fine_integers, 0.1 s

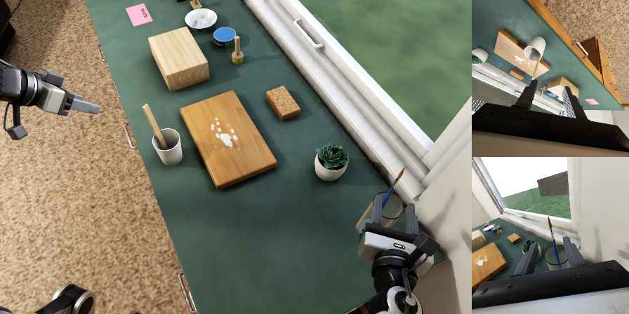R 520 -632 206, 97 4 -22, 5 -100 1, 49. L 510 47 260, 54 -24 -81, 26 96 -12, 50. Camera 154 -461 829, 50 21 -84, 35 -94 -3
51997,-63174,20561,-24319,-630,-19478,4913,51019,4690,26013,2825,25116,-2563,4992

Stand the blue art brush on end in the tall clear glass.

49301,-62776,22161,-24297,-648,-19470,4913,51014,4698,26049,2828,25115,-2556,4992
